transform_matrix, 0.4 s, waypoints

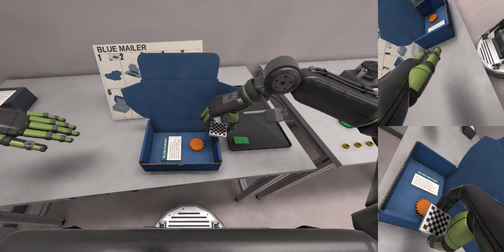R 372 -94 944, 0 0 -100, 20 98 0, 51, tips 15 10 124, 24 76 125, 6 76 125, -10 42 56, -22 42 51. L 271 416 984, -5 13 -99, -34 93 14, 29, tips 55 -104 74, 27 -143 97, 4 -153 102, -17 -145 98, -40 -122 85. Base. Head 0 52. Camera 96 1 1308, 61 0 -79, 0 -100 0
right matrix: -0.980 0.198 -0.001 0.372 0.198 0.980 -0.001 -0.094 0.001 -0.001 -1.000 0.944; gripper: 0.051; thumb: 0.015 0.010 0.124; index: 0.024 0.076 0.125; middle: 0.006 0.076 0.125; ring: -0.010 0.042 0.056; little: -0.022 0.042 0.051
left matrix: -0.941 -0.335 -0.049 0.271 -0.339 0.932 0.130 0.416 0.002 0.139 -0.990 0.984; gripper: 0.029; thumb: 0.055 -0.104 0.074; index: 0.027 -0.143 0.097; middle: 0.004 -0.153 0.102; ring: -0.017 -0.145 0.098; little: -0.040 -0.122 0.085
base: 0.000 0.000 0.000
head: -0.001 0.908

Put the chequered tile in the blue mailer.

right matrix: -1.000 0.010 -0.004 0.372 0.010 1.000 0.000 -0.032 0.004 0.000 -1.000 0.906; gripper: 0.036; thumb: 0.015 0.025 0.123; index: 0.023 0.069 0.124; middle: 0.007 0.070 0.124; ring: -0.010 0.042 0.057; little: -0.021 0.041 0.052
left matrix: -0.941 -0.335 -0.050 0.271 -0.339 0.932 0.129 0.417 0.003 0.138 -0.990 0.984; middle: 0.003 -0.152 0.103
